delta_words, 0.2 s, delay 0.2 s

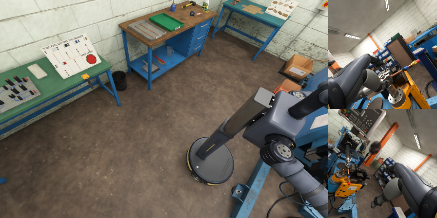R 1122 505 -193, 55 82 16, 79 -58 23, 96, tips 15 -12 123, 21 106 124, 4 106 125, -13 107 122, -28 104 102. L 1304 689 158, 49 70 -51, -51 71 48, 39, tips 15 -20 124, 24 -74 125, 6 -74 125, -9 -40 66, -22 -39 59. Base. Camera 1050, 7 83 56, 100 -8 0

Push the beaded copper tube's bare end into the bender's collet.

done
